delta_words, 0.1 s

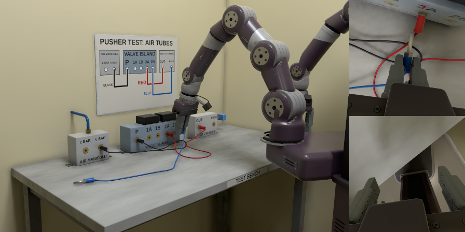R 465 300 1362, 0 100 0, 97 0 23, 94. L 26 313 1397, -20 97 17, 67 1 74, 14. Base. Camera 393, 0 18 98, 100 -1 0

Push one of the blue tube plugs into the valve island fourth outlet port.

R right 0 tipaway 0 L right 23 down 8 away 38 cw 3 close 14 B500500500
